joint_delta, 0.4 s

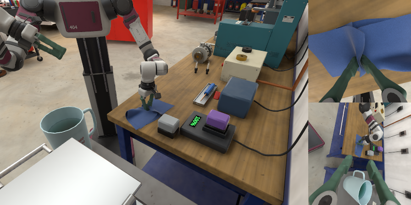R joints 43 24 102 -95 107 -84, 405 -64 1198, -2 77 -63, 68 47 56, 40. L joints 18 27 86 -152 105 42, 419 271 895, -1 -1 -100, 62 -79 1, 4. Torso joints 865. Camera 1132 157 1453, -79 16 -59, 20 98 0

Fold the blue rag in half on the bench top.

R500501503502500502500 L494533546561516511497
